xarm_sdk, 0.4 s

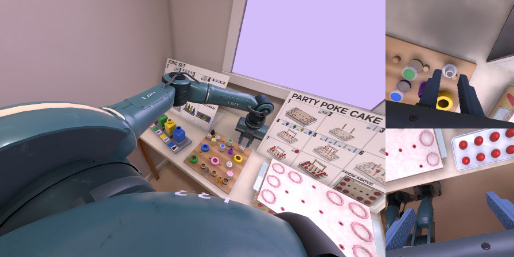R 300 -361 293, 0 0 -100, 0 -100 0, 110. L 529 87 58, 0 0 -100, 10 -100 0, 27. Base. Head 38 46. Camera 93 50 534, 55 43 -72, 62 -79 0
right.set_servo_cartesian([300.2, -361.0, 292.7, -180.0, 0.0, 0.0])
right.set_gripper_position(850)
left.set_servo_cartesian([529.4, 87.0, 57.6, -180.0, 0.1, 5.7])
left.set_gripper_position(207)
base.move(0.0, 0.0, 0.0)
head.move(38.0, 46.1)

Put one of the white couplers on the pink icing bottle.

right.set_servo_cartesian([300.3, -360.9, 292.7, -180.0, 0.0, 0.0])
left.set_servo_cartesian([529.2, 86.9, 36.8, -180.4, -0.2, 5.7])
base.move(0.0, -0.2, 0.0)
head.move(37.9, 46.1)
